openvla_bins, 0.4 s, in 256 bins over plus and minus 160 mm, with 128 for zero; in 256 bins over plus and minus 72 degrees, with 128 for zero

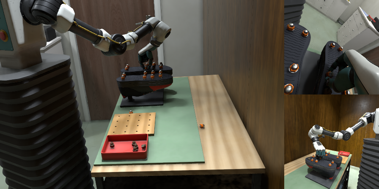R 23 -153 1601, 9 92 38, -91 -7 40, 6, tips 16 32 124, 16 61 125, 6 44 65, -10 42 57, -22 41 52. Base. Camera 1439, -9 -92 -38

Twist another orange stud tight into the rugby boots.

128 128 128 129 139 133 0 130 147 120 131 111 119 128 129 127 127 129 128 128 128 128 128 128 128
